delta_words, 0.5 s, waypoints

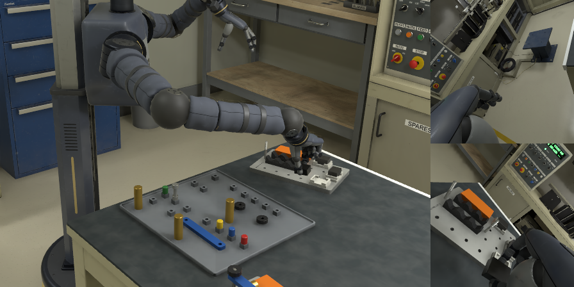R 270 720 1479, 15 99 8, 50 -14 86, 12, tips 16 27 124, 16 64 125, 7 45 63, -10 42 56, -22 41 51. L 93 546 2090, 0 100 0, -100 0 -3, 96, tips 15 12 123, 21 -106 124, 4 -106 125, -12 -107 122, -28 -104 102. Base. Camera 802, 1 41 91, 100 -3 0

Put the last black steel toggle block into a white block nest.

R right 58 down 24 away 30 cw 1 tipright 1 close 12t502522493i503478492m500500500r500499501l501499501 L right 0 B500500500
